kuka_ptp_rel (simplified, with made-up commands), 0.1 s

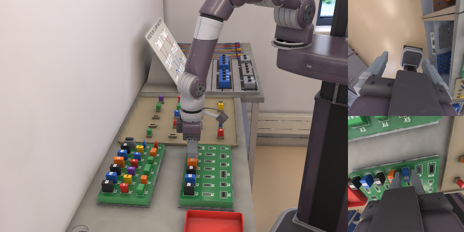R joints 16 59 10 87 0 23 45, 481 -312 59, 0 0 -100, -87 -49 0, 30. L joints 1 41 14 83 0 42 -1, 524 195 193, 0 0 -100, 0 -100 0, 94. Torso joints 833. Base. Camera 1205 176 644, -70 -54 -46, -59 81 -4

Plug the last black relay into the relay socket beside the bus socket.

R: PTP_REL {A1 1.23, A2 -2.47, A3 0.66, A4 2.59, A5 0.03, A6 -0.78, A7 -1.25}
L: PTP_REL {A1 -0.04, A2 -0.03, A3 0.00, A4 0.02, A5 -0.02, A6 0.00, A7 0.05}
